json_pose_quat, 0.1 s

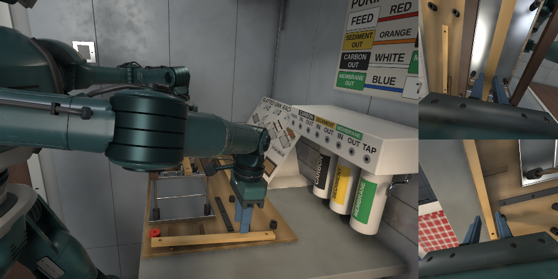R 538 -26 60, -4 0 -100, -7 100 0, 32. L 395 265 168, 5 1 -100, -100 -8 -5, 19. Base. Camera 398 -526 432, 11 95 -31, 99 -10 3
{"right": {"position": [0.538, -0.026, 0.060], "rotation": [0.022, 0.036, -0.999, -0.001], "gripper": 0.032}, "left": {"position": [0.395, 0.265, 0.168], "rotation": [0.020, -0.736, 0.677, -0.015], "gripper": 0.019}, "base": [0.000, 0.000, 0.000]}

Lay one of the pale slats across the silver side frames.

{"left": {"position": [0.395, 0.265, 0.163], "gripper": 0.000}}
